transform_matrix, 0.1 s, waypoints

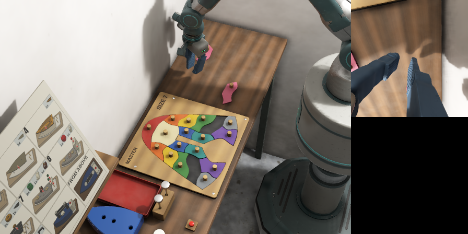R 575 34 57, 6 -2 -100, 89 -46 6, 22. Camera 76 1197 1336, 28 -56 -78, -92 -39 -5
matrix: 0.460 0.886 0.058 0.575 0.888 -0.460 -0.024 0.034 0.005 0.063 -0.998 0.057; gripper: 0.022

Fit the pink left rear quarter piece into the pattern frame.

matrix: 0.497 0.866 0.056 0.580 0.868 -0.496 -0.035 -0.035 -0.003 0.066 -0.998 0.061
